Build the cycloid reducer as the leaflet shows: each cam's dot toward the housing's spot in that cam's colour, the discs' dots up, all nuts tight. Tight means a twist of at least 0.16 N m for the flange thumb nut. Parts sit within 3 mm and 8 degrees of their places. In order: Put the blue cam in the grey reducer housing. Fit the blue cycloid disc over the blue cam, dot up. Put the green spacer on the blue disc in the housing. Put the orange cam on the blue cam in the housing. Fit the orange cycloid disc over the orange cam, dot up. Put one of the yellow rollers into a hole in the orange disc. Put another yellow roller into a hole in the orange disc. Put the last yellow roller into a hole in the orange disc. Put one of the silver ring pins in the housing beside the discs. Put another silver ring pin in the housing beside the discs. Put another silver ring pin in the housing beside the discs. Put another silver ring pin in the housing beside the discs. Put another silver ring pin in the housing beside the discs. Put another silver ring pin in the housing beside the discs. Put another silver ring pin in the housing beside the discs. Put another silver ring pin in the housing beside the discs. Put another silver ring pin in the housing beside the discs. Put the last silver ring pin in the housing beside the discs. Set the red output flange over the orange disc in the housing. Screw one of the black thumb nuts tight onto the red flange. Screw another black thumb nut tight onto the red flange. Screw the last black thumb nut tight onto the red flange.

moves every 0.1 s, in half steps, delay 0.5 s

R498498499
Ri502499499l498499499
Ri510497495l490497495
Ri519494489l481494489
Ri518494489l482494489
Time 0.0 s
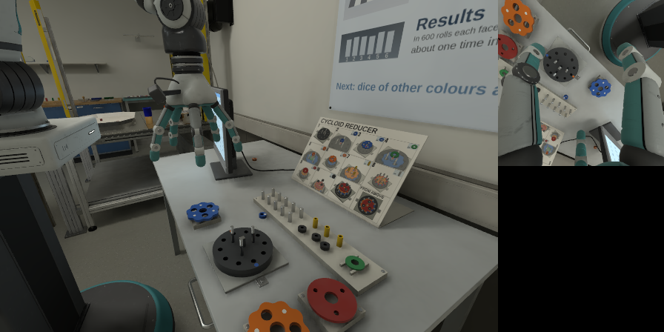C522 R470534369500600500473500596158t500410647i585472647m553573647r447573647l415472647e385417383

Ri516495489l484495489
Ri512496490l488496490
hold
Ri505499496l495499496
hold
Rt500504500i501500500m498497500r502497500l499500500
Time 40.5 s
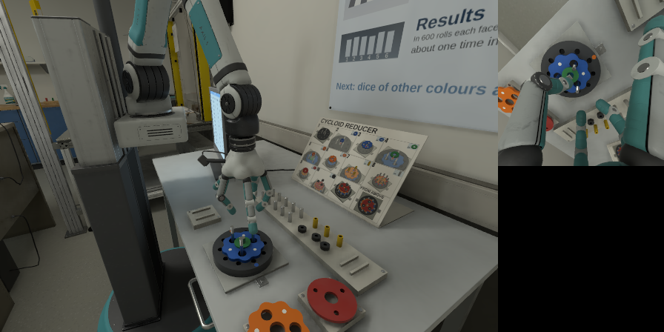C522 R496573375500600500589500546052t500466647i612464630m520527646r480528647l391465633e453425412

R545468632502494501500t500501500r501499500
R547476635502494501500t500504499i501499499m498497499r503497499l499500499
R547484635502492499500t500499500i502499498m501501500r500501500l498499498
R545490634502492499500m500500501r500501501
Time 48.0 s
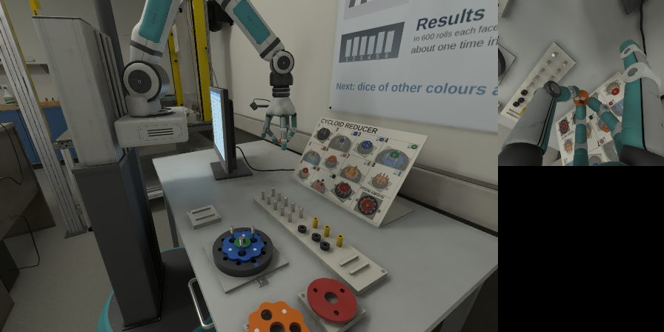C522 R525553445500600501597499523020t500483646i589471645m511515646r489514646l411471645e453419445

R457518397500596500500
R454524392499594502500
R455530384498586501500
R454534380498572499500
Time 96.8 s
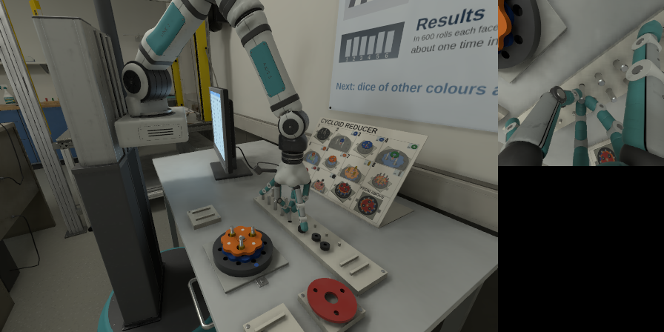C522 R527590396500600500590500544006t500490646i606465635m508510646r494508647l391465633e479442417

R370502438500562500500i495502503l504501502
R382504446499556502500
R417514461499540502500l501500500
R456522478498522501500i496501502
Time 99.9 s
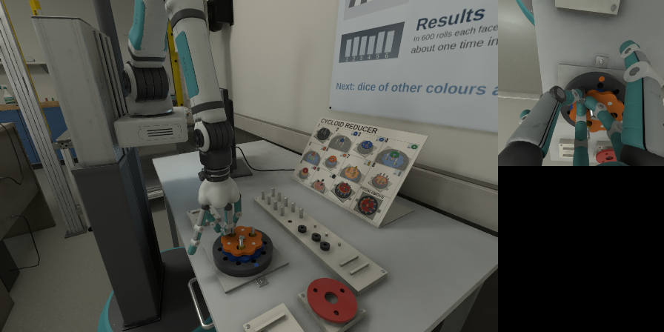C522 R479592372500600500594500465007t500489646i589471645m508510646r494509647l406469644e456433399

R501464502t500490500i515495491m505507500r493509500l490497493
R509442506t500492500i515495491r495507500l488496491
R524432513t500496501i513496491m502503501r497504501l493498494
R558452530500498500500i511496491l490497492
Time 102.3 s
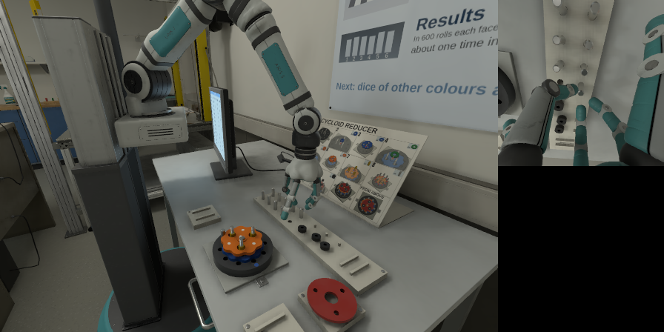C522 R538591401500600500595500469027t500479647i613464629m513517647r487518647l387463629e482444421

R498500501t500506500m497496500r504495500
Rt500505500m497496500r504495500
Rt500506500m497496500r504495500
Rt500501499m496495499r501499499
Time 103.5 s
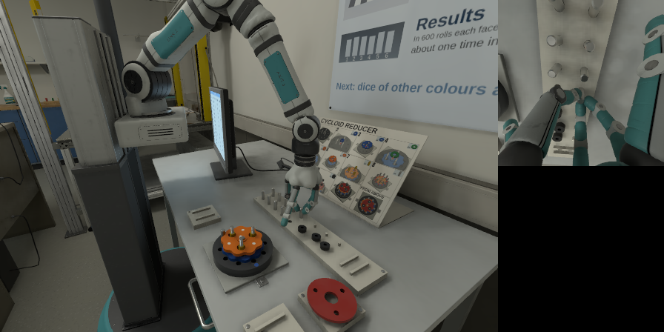C522 R538596402500600500595500469007t500489647i612464630m507509647r493509647l388464630e485448420

R498472501i494502504l505501503
R495444495500494500500i493502504l503501502
R487410486500486500500i493502504l503501502
R466402466500470500500i493502504r509487491l503501502
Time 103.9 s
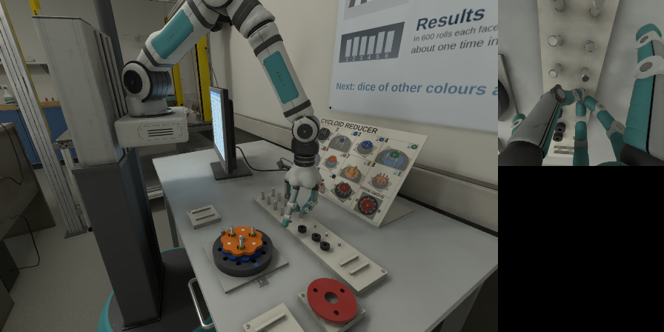C522 R538596401500600500595500469007t500490646i605466636m507509646r493510647l398467639e485448420

R439422440500444500500t500516490i495502503m492489492l502501501
R425450424499428502500t500519488i495502503m490487490r511484489
R422476419499424502500t500521486m489486489r512483487
R422494419499424502500l502501501
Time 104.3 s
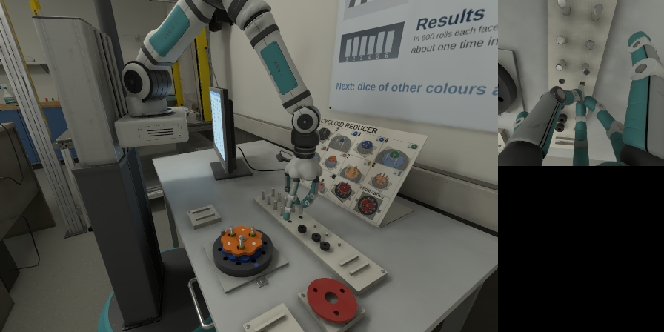C522 R537584400500600500596500474007t500490646i596469641m507509646r493510647l402468641e478440421

R422500421499424502500t500520486l503501501
R424500422499424502500
R424500422498424499500l503501501
R422500421498424499500l504501502
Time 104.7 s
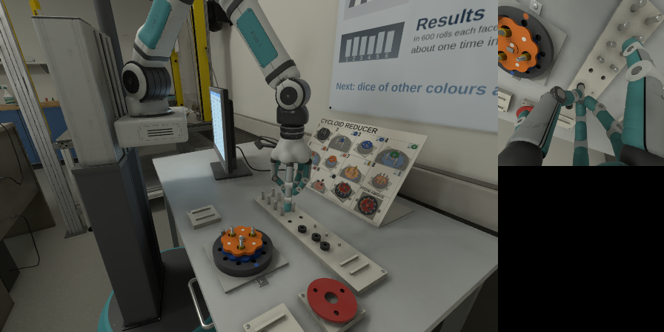C522 R524572387501600500599499516006t500490646i591471644m507509646r493509647l404469642e467431418

R422500421498424501500
R435514435498436501500
R456536455499456502500
R477546477499476502500
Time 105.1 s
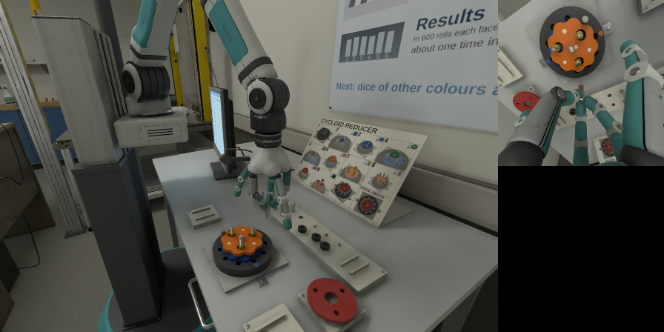C522 R507572369500600501574499567006t500490646i590471645m507509646r493509647l407470643e459429410

R492540492498490499500
R498524499
Rt500514492i499500500m492490493r510487491
hold
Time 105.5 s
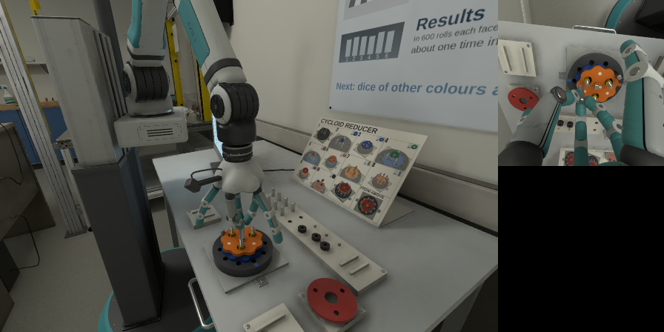C522 R492575354501600501532499595006t500490646i590471645m507509646r493509647l411471645e453430402

hold
Rt500515491
hold
R498500501
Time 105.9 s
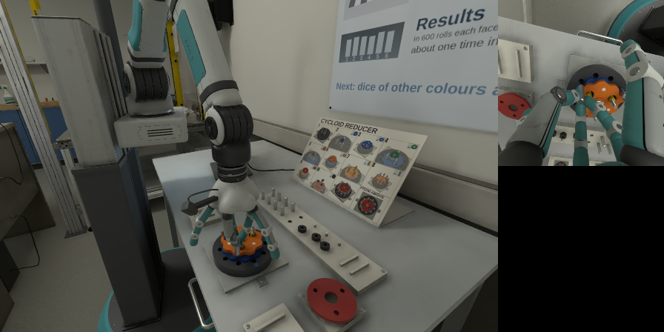C522 R490582351500600500524500597006t500490646i590471645m507509646r493509647l411471645e455435396

R499506502
R500514500
R500524500
R499528502
R499524502
R499518502
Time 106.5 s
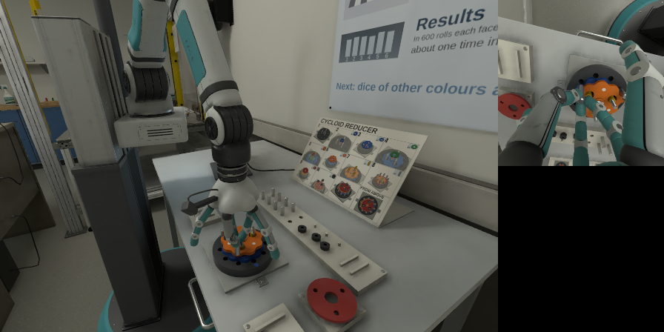C522 R490583351500600500524500597007t500490647i588471645m507510646r493510647l411471645e455435396

R499512502
R499508504
hold
hold
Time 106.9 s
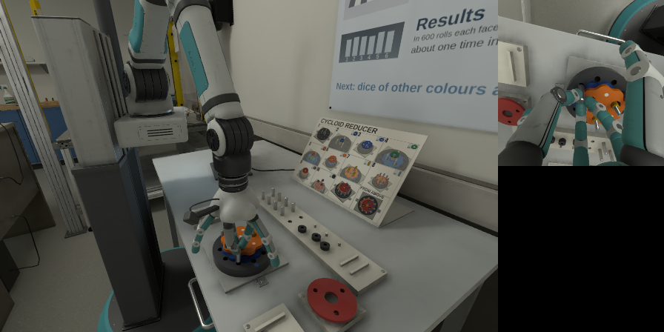C522 R490588352500600500524500597007t500490647i588471645m507510646r493510647l411471645e457438393

hold
hold
hold
hold
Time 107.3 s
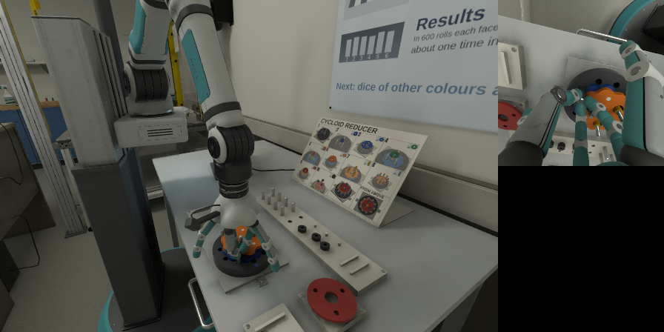C522 R491591352500600500524500597007t500490647i588471645m507510646r493510647l411471645e458440392

R499496502
hold
R499498502
hold
R499500502t499510494m494493495r507490493
R499504502t500503498m498498498r502497498
R499508502t500499500m500501500r500501500
R498506501r500501500
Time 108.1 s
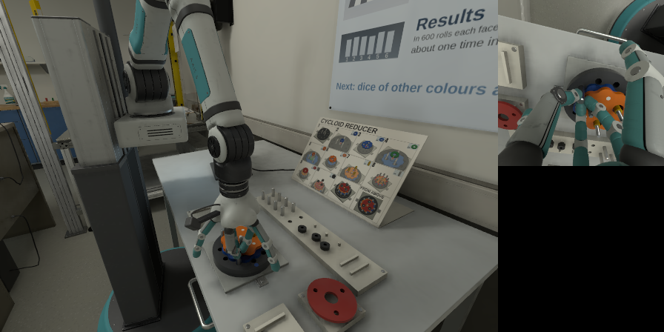C522 R491591352500600500524500597007t500490647i588471645m507510646r493510647l411471645e458440392

Rm501501500r500501500
Rt500500499r499501500
R499496502t500497500i502499499m502503500r498504500l498499499
R499484502t500492499i510497495m504505500r495507499l490497495
R499466502t500490499i516495491m504506500r494509499l487496492
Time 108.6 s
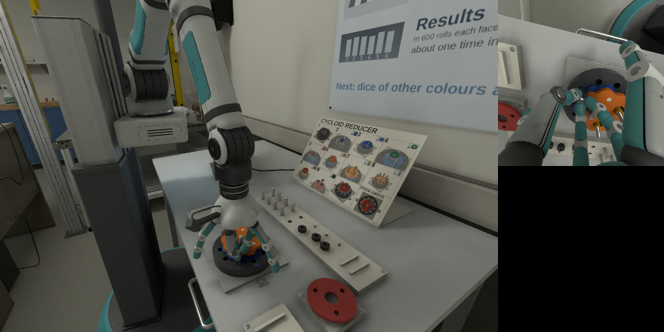C522 R491592352500600500524500597009t500488647i588471645m508510647r492510648l411471645e459441392

R499438502t500494499r496506499l487496492
R501422504500502500500t500498500i512496491r499502500l488496491
R509438519500508500500i510497492l489496491
R522468541501516502500i508497493l491497493
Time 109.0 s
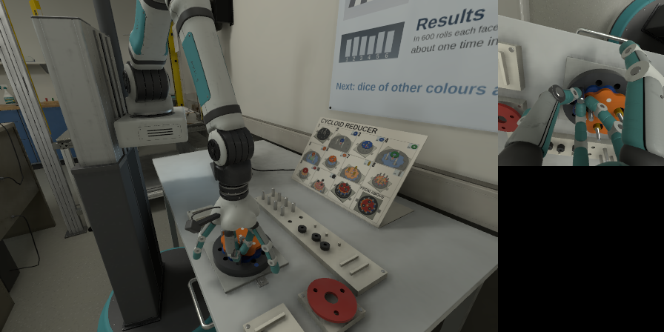C522 R491592352500600500524500597012t500487647i589471645m509511647r492511647l411471645e459441392

R543488570500530500500l494498495
R559496595500542500500i503499498
R566498609500546500500
R569502614500548500500l498500498
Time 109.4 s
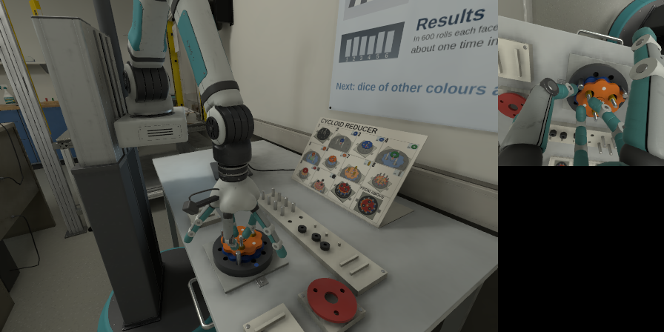C522 R491580352501600500525500597027t500478646i604466636m512517647r487518646l397467637e454434397

R569510614502550499500
R567526613502548499500l497499497
R563550604502544499500
R553564589501538498500
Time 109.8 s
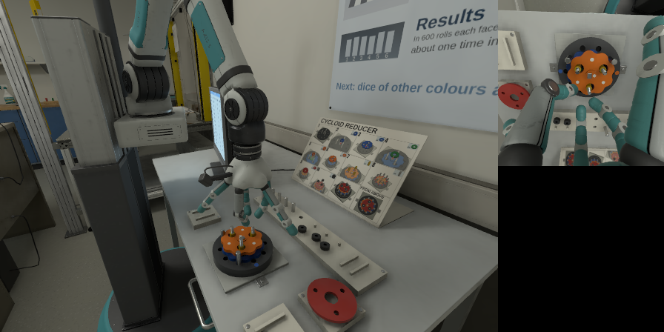C522 R500576366500600500545500589027t500479646i612463630m513517647r487518646l388464630e457430406

R534552557501526498500
R517530529502514499500
R506512510
hold
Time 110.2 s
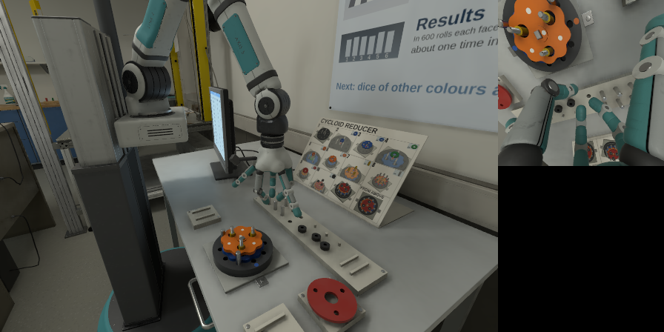C522 R515579391499600499575501567027t500479646i613463629m513517647r488518646l389464631e466431418

hold
hold
hold
hold
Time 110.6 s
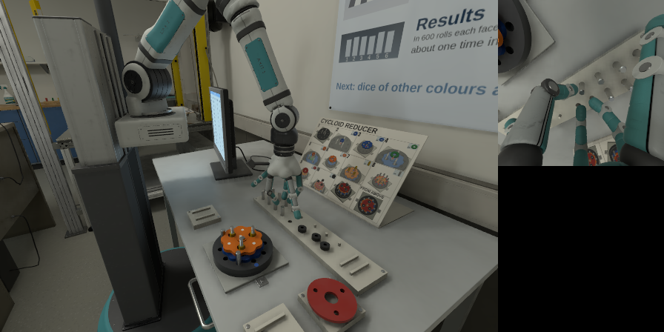C522 R523590405499600500587501549027t500479646i613463629m513517647r488518646l389464631e477438422

R499498498
hold
hold
R498500499
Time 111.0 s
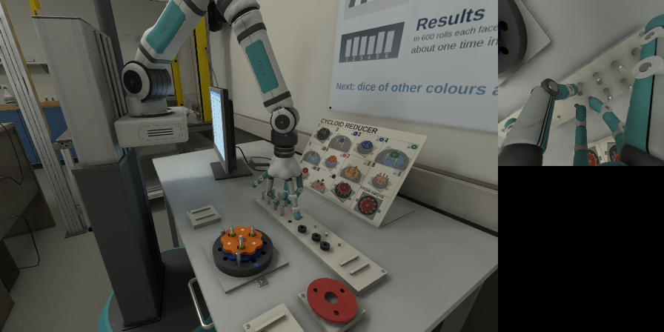C522 R523590406500600500587500549027t500479646i613463629m513517647r488518646l389464630e477438422

R498504499
R498508499
R498516499
R498522499t500501500m499499500r501499500l499500499
R498520499t500504500m497496500r502496500
R498510499
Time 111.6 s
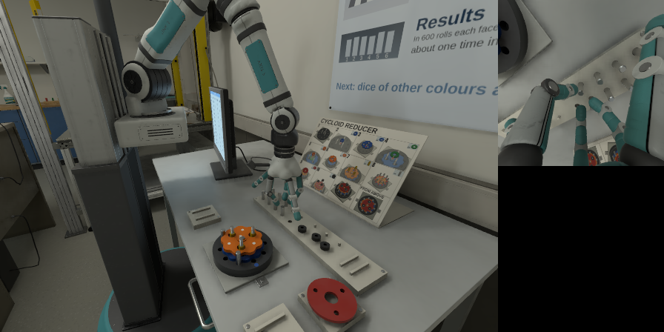C522 R523590405500600500587500549027t500479646i613463629m513517647r488518646l389464630e477438422

R498504499t500504500m497496500r503496500l498499498
Rt500504500m497495500r503496500
Rt500504500m497496500r503496500
Rt500504500m497495500r503496500
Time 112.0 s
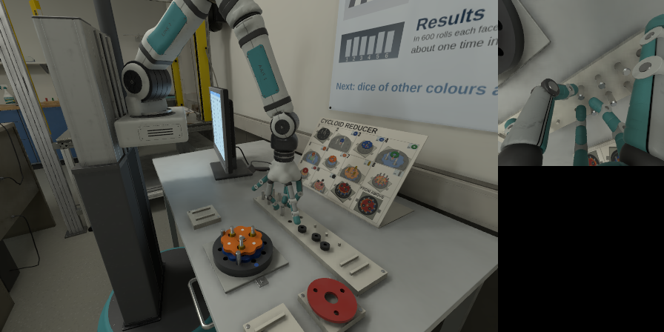C522 R523595405500600500587500549026t500479646i613463629m512517647r488517646l389464631e480442421

Rt500504500m496495499r503496500
Rt500505500m496495499r503496500
Rt500503498m498497498r502498498
R498490501t500510493i498501502m494491493r506492493l501500501
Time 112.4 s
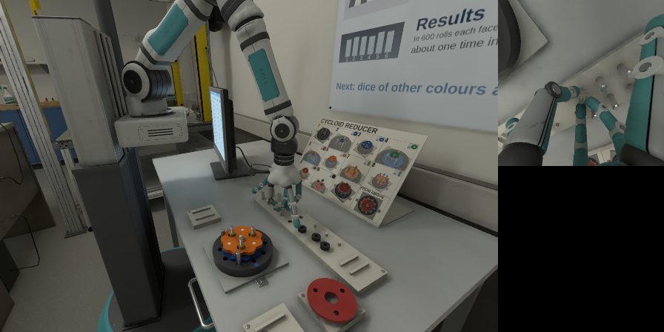C522 R523596405500600500587500549016t500484646i613463629m509513647r490513647l389464631e480442420

R498474501t500518487i495502504m489486488r510486488l504501504
R495454495t500521486i494502506m488484487r512485488l507502506
R488434484500502500500t500520487i494502505l507503506
R469438461500508500500t500519487i494502505l506502505
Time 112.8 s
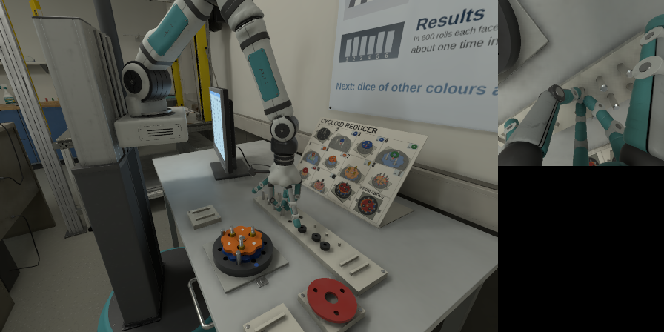C522 R523596405500600500587500549009t500487647i613463629m507509648r492510648l388464630e480442420

R445466427500512500500i494502505l506502505
R428490404500516500500i494502505l505502504
R424498397500518500500i494502504l503501502
R433500411499514502500i497501502
